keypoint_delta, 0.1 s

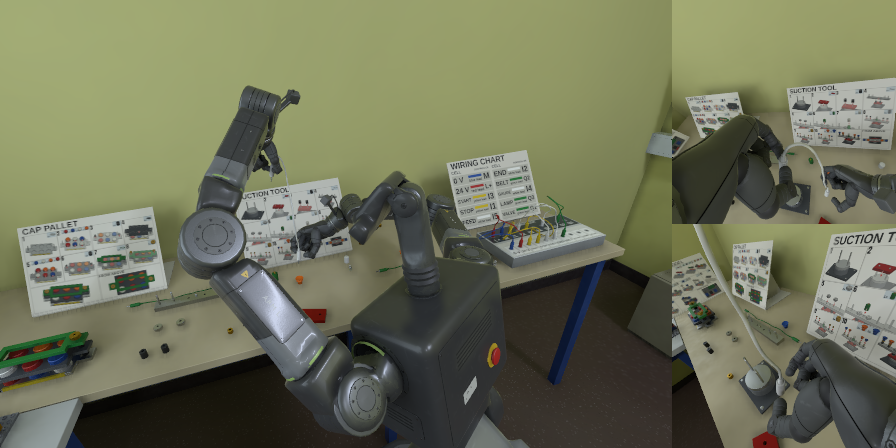R -148 546 853, -45 67 -58, -74 8 67, 19, tips 17 24 107, 17 71 107, 6 44 74, -10 40 66, -21 39 59. L -182 265 819, 21 95 23, 73 0 -68, 2, tips 17 -34 106, 18 -56 108, 7 -45 63, -10 -43 56, -22 -42 51. Base. Camera 1496, -3 46 89, 100 6 0

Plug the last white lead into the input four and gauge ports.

R497500497498500503504499497t501504500i500496500m500500500r500500500l501500500 L500500500497500503504500497t500497498i501507497m500500500r500500500l500500500
